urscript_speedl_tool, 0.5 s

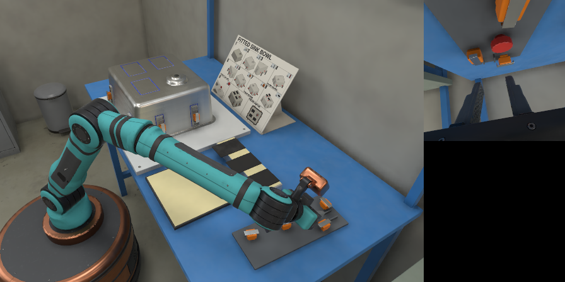R 295 725 588, 69 57 45, -54 -1 84, 35. Base. Camera 794, 0 63 78, 100 0 0

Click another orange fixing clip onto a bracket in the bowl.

speedl(in_tool([0.031, -0.025, 0.054, 0.07, 0.00, 0.03]), a=5)
rq_move(175)
set_base([0.000, 0.000, 0.000])
